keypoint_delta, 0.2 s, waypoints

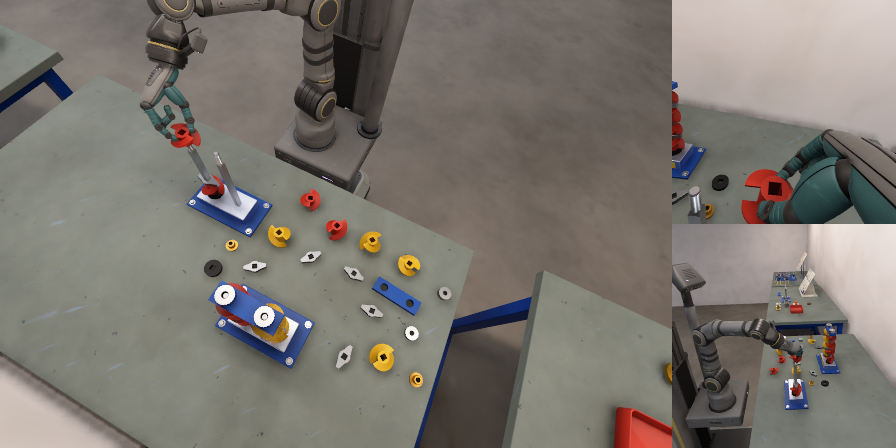R -265 476 407, 33 86 -38, -75 0 -66, 13, tips 13 21 104, 13 56 105, 6 37 55. Base. Camera 1502, 7 90 42, 100 -8 0

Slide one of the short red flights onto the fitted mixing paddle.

R500527500490500492509500508t500505499i501494499m500500500 B500500500
